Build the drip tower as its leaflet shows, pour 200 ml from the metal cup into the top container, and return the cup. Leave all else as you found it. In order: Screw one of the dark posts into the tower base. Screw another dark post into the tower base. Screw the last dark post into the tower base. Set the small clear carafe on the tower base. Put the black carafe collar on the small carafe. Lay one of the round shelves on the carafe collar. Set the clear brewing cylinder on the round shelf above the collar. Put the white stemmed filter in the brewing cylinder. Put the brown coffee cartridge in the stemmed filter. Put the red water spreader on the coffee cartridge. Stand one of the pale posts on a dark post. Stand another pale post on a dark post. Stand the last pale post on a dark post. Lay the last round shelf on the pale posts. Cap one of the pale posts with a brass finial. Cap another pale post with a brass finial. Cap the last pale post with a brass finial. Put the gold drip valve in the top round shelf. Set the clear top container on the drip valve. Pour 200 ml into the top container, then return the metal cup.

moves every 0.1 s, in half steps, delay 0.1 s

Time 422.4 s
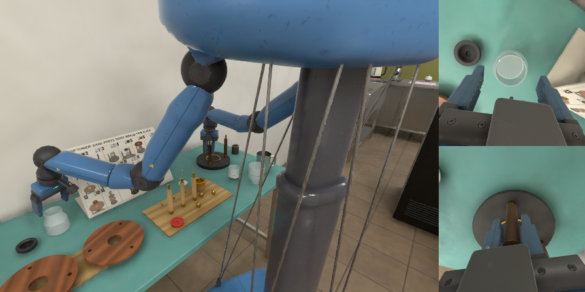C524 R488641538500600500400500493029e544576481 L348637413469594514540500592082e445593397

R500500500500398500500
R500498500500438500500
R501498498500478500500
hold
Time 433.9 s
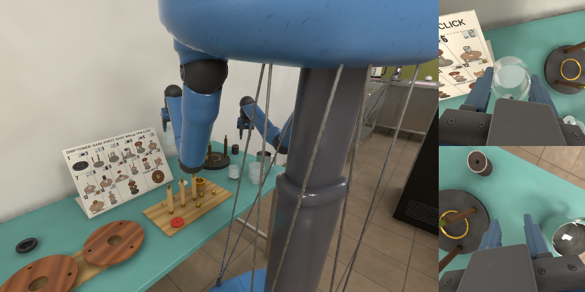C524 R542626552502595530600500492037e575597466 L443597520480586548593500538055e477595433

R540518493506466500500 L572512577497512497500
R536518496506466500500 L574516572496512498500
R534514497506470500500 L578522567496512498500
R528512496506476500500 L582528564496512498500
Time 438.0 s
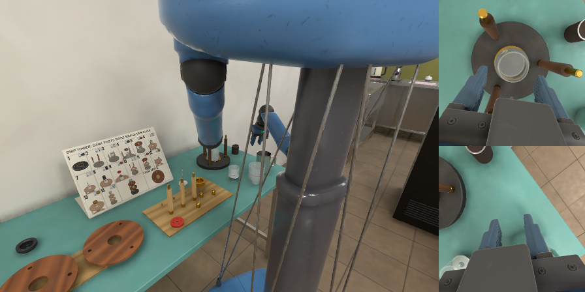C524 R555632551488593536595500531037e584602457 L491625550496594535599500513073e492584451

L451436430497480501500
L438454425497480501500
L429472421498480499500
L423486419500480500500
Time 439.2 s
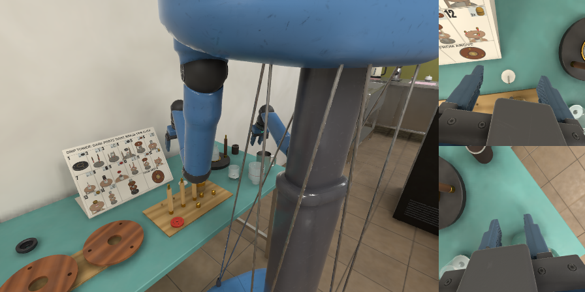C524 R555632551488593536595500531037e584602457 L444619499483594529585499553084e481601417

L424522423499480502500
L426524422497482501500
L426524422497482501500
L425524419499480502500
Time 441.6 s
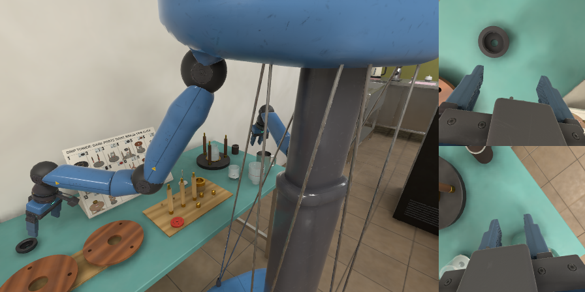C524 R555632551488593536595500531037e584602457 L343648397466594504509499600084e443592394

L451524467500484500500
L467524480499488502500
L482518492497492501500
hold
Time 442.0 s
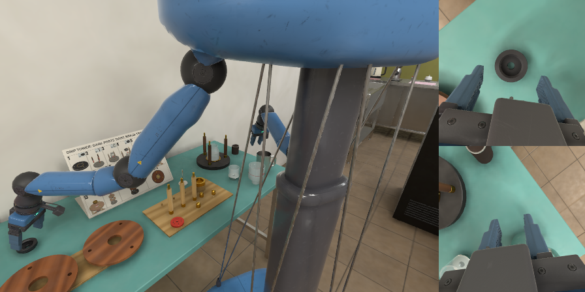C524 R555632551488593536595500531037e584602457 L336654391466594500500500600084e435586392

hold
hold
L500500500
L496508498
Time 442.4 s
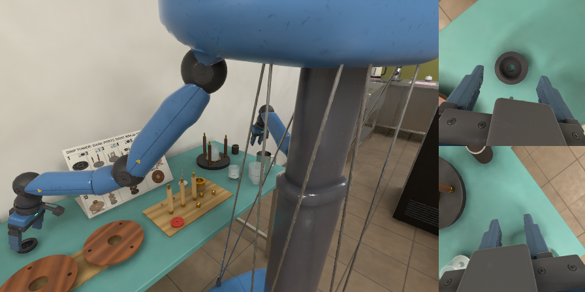C524 R555632551488593536595500531037e584602457 L336654392466594500499500600084e434586392

L492520499
L489530500
L487532501
L489528500
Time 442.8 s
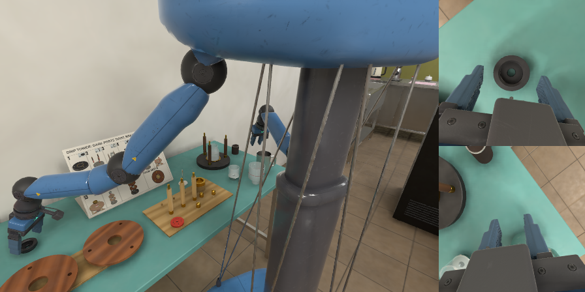C524 R555632551488593536595500531037e584602457 L333660392466594500499500600084e430582392

L491522501
L496514500
L498504499
hold
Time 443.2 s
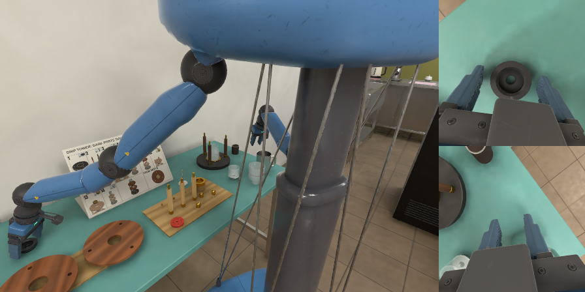C524 R555632551488593536595500531037e584602457 L332663392466594500500500600084e426578392

hold
L502500501500500500460
L502500501500500500460
L500500500500500500460
hold
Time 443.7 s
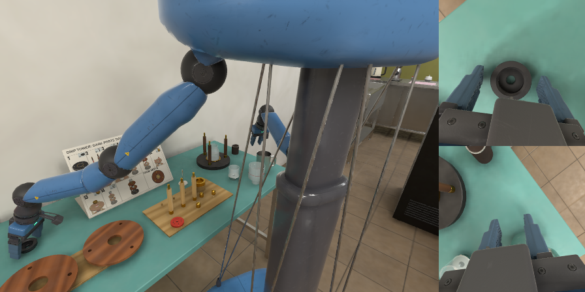C524 R555632551488593536595500531037e584602457 L332663392466594500499500600084e426578392

L500498500500500500460
L500498500500500500460
L500500500500500500490
L500500500500500500490
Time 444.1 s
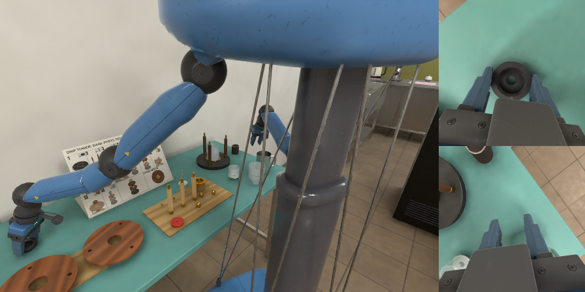C524 R555632551488593536595500531037e584602457 L332663392466594500499500600057e426578392

L502490501500502500490
L504472502
L515456511502508501500
L534450527502516501500
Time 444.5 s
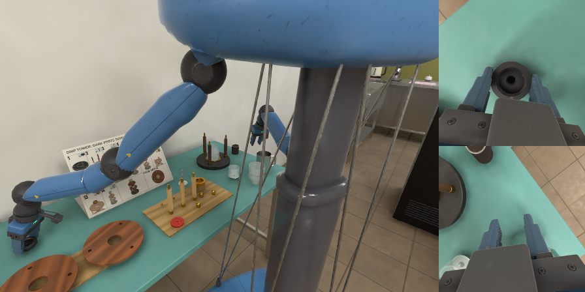C524 R555632551488593536595500531037e584602457 L333659392466594500501500600057e431583393

L553450544500520500500
L568452556498520499500
L575458564500522500500
L577462564500522500500
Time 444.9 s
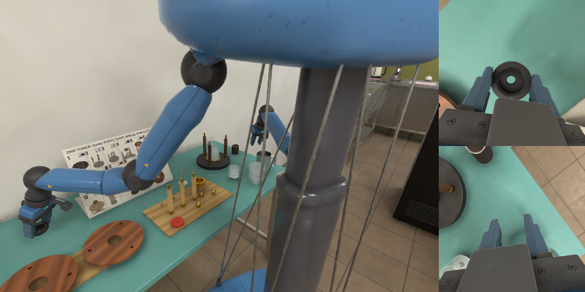C524 R555632551488593536595500531037e584602457 L345648402466594505516501599057e447594396

L578466567501520498500
L580468568501518498500
L578470569501518498500
L579470571501520498500
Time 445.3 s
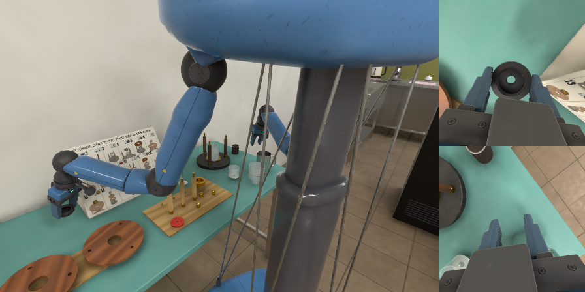C524 R555632551488593536595500531037e584602457 L362641417467594510530500595057e461600398

L579472571500520500500
L579474571500518500500
L578474573501516498500
L575474574501518498500
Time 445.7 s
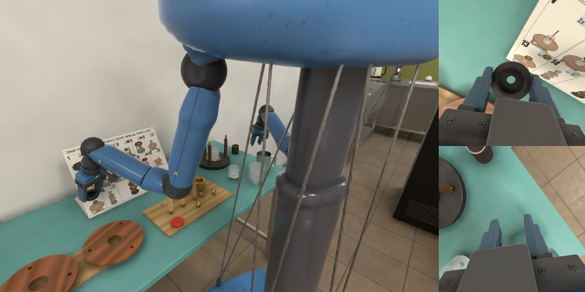C524 R555632551488593536595500531037e584602457 L379634433469594514543501590057e471603400

L574476578501518498500
L573478580501516498500
L571478579500516500500
L570480581502518501500
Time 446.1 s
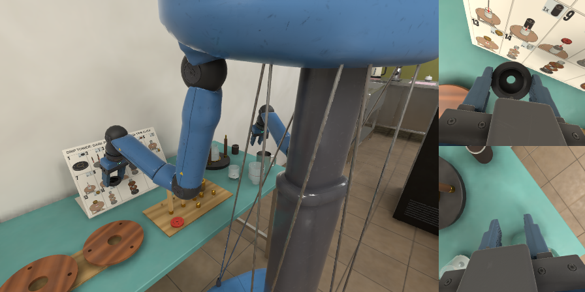C524 R555632551488593536595500531037e584602457 L395629450471594518554501584057e477604402

L569480585503518499500
L565482588501516498500
L563482589500516500500
L562484591500518500500
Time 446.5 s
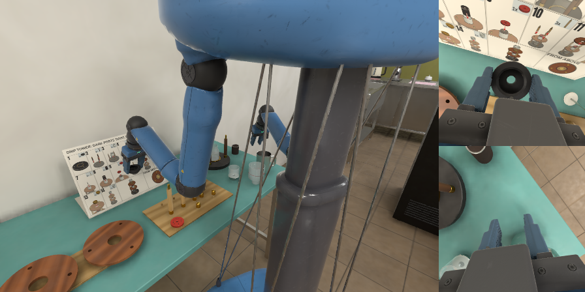C524 R555632551488593536595500531037e584602457 L410625468473594521564501577057e478603406

L560486590501518498500
L560486590501518498500
L560486590503518499500
L561486588503516499500
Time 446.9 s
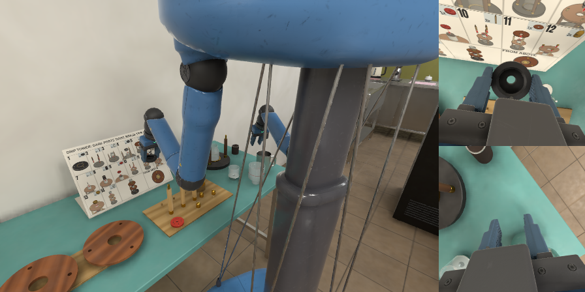C524 R555632551488593536595500531037e584602457 L423622488477594525574501568057e477601415

L563486589500516500500
L565486588500518500500
L569484585501518498500
L571484579503518499500
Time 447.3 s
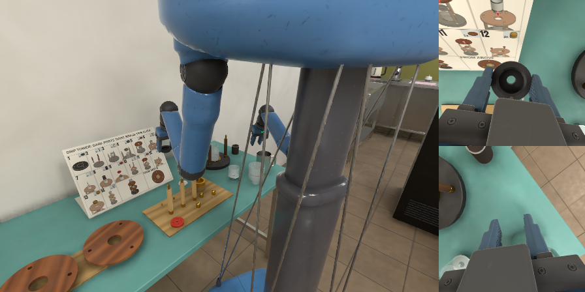C524 R555632551488593536595500531037e584602457 L437619508480594527582501558057e477598427

L572482577502518501500
L575482574500518500500
L578484573501518498500
L579486571501518498500
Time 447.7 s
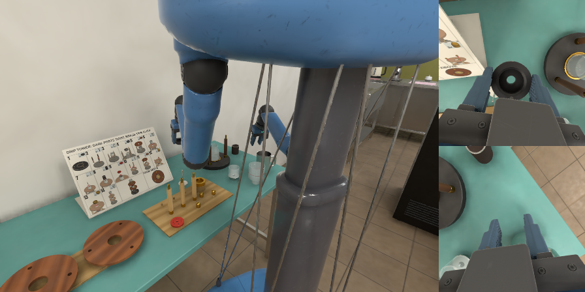C524 R555632551488593536595500531037e584602457 L453615525484594530589500546057e481592438

L581490570500518500500
L584492569502520501500
L585498567503520499500
L584508565501520498500
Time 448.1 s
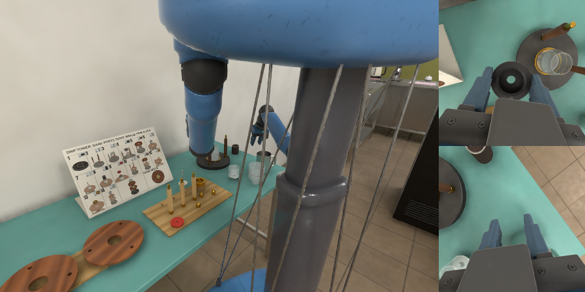C524 R555632551488593536595500531037e584602457 L471614541488594532594500533057e486586449

L579522561500522500500
L572538556502522501500
L558550543503520499500
L539558527501518498500
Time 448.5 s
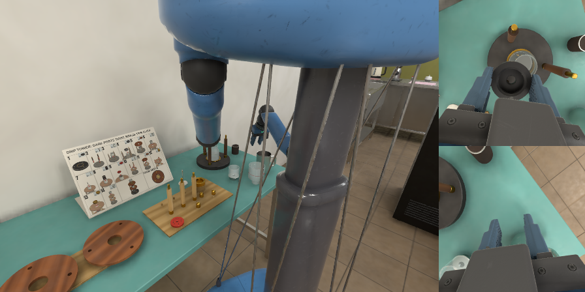C524 R555632551488593536595500531037e584602457 L488620554494594533598500518057e492579456

L521556513500516500500
L508546506502512501500
L502532501503508499500
L500516500
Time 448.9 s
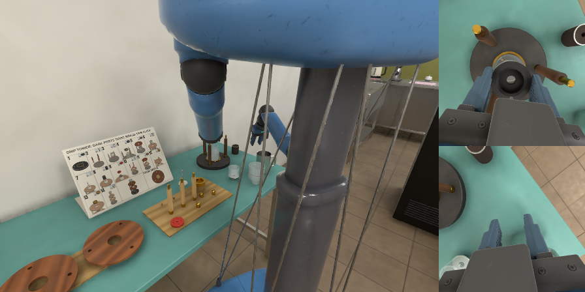C524 R555632551488593536595500531037e584602457 L493631557497594534600500507057e492579457

L500504500500500500500
hold
hold
L498502499
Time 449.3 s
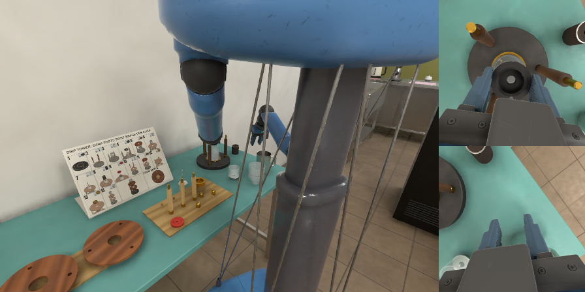C524 R555632551488593536595500531037e584602457 L493633557498594534600500506057e492579457

L496506500
L496508500
L498506499
L501508498
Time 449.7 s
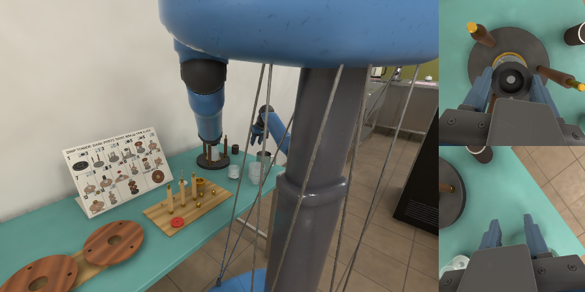C524 R555632551488593536595500531037e584602457 L492634557498594534600500506057e492579457

L501512498
L500514500
L500512500
L500506500
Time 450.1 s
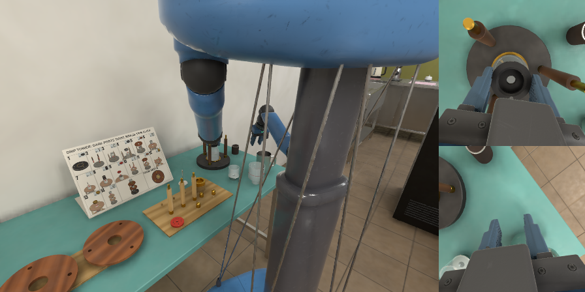C524 R555632551488593536595500531037e584602457 L492637557498594534600500506057e492579457

hold
hold
L500502500500500500519
hold
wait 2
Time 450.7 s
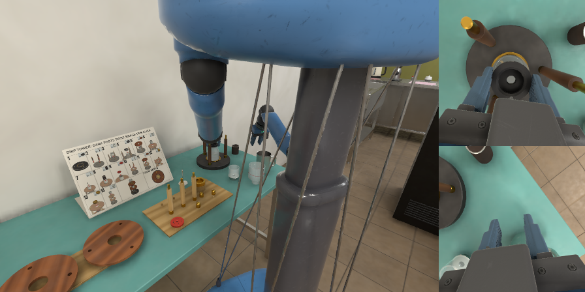C524 R555632551488593536595500531037e584602457 L492637557498594534600500506063e492578457

hold
hold
L502486496
L501468487
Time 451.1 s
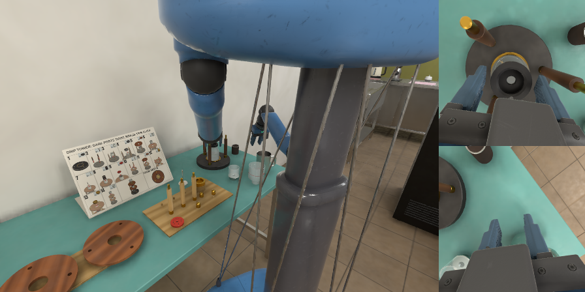C524 R555632551488593536595500531037e584602457 L492637557498594534600500506076e492579457

L499448476498498499500
L493432465498494499500
L482428449498492499518
L467436432496490500500
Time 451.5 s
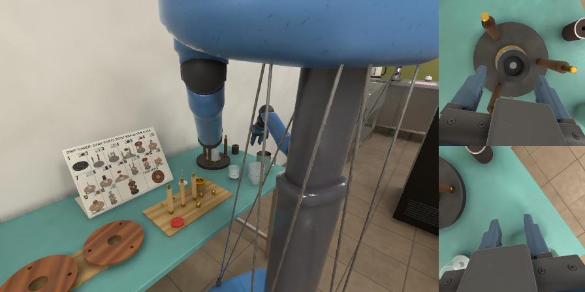C524 R555632551488593536595500531037e584602457 L491623549497594534600500510076e492584451

L452452422496490500500
L443472414496490500500
L439488412496492500500
L436498413496492500500
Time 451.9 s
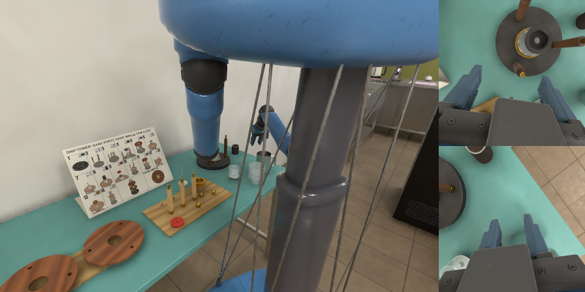C524 R555632551488593536595500531037e584602457 L479616531495595531599500517094e488592440

L435506412496492498500
L434512414496492498500
L434518414496492500500
L434520414496492500500
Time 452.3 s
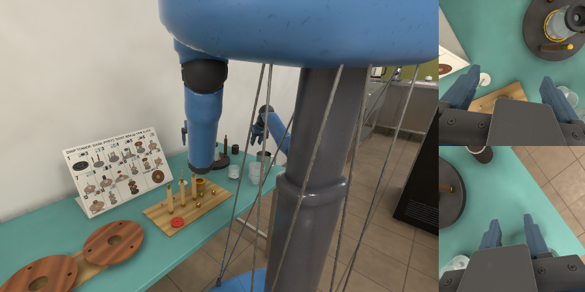C524 R555632551488593536595500531037e584602457 L465618512494595529597500522094e484599426

L434524414496492500500
L436526415496494500500
L436526415496494500500
L437526416498494499500
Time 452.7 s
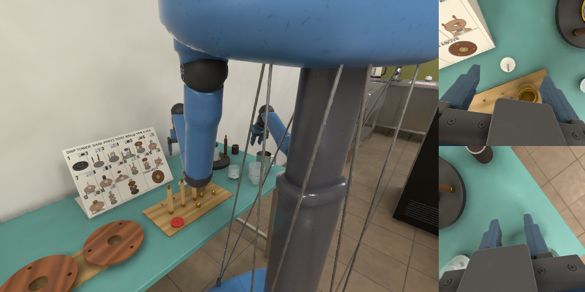C524 R555632551488593536595500531037e584602457 L451623493493596526596500527094e483603412

L439526416498494499500
L440526415496494500500
L441526413496494500500
L443526414496494500500
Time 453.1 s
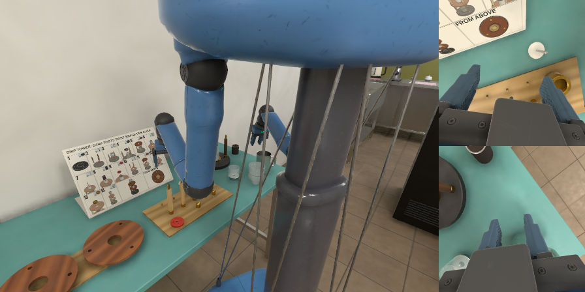C524 R555632551488593536595500531037e584602457 L438629474493597524595499531094e485605401

L443526412496494500500
L443526412497494501500
L443524412496494500500
L444522410496494500500
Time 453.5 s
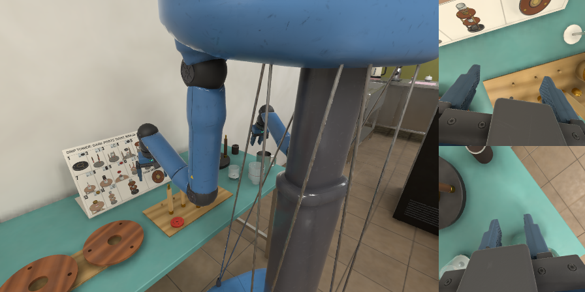C524 R555632551488593536595500531037e584602457 L426634455492597522594500535094e489605395

L446522411496494500500
L446522411496494500500
L444520410494494498500
L445518408494492498500
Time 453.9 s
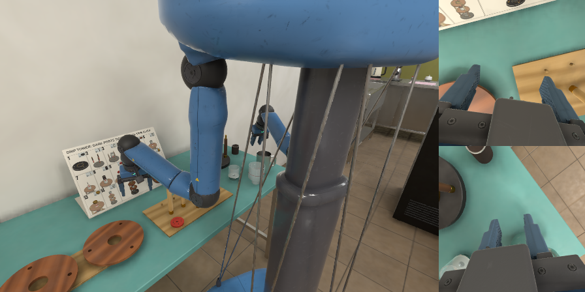C524 R555632551488593536595500531037e584602457 L414639435493598519592499539094e489605394

L443518407496492500500
L442516409496494500500
L443514407494494500500
L443510407494494500500
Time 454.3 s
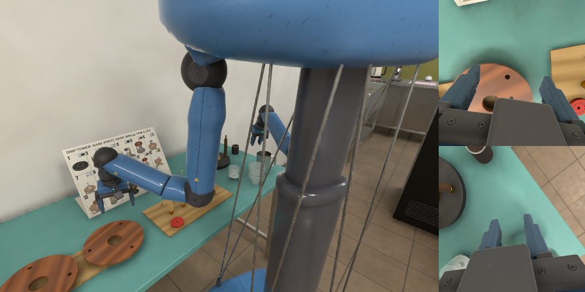C524 R555632551488593536595500531037e584602457 L402643414492598516590500544094e483605394

L443510407494494498500
L442510409493494497500
L441508408493494497500
L441506406494494500500
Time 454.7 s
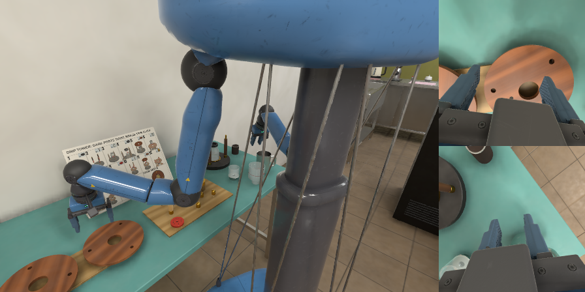C524 R555632551488593536595500531037e584602457 L390645394494599512588499548094e471603392

L443506407494492500500
L442506409493492497500
L441504408493492497500
L441504408493492497500
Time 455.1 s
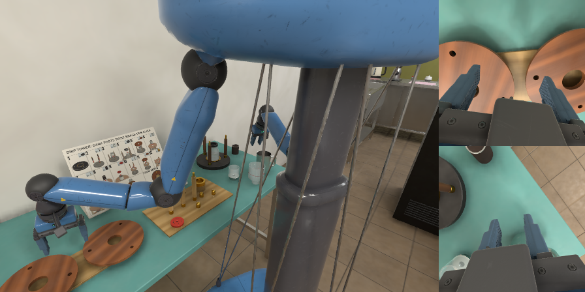C524 R555632551488593536595500531037e584602457 L378647373496600508585499553094e458599386

L442504409493492497500
L445504412493492497500
L450504423494492498500
L458504435494492498500
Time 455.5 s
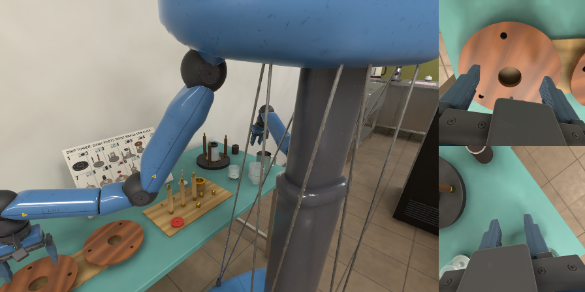C524 R555632551488593536595500531037e584602457 L366648354498600504582499558094e443590377

L467504449494494498500
L476506464494496498500
L486506477496496500500
L493502491497498501500
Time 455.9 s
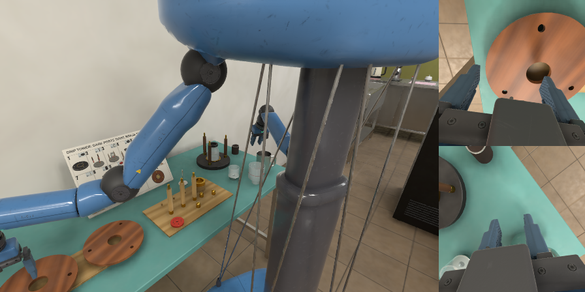C524 R555632551488593536595500531037e584602457 L361650346500600501579500561094e436584373

hold
hold
hold
L500514500
L500530500
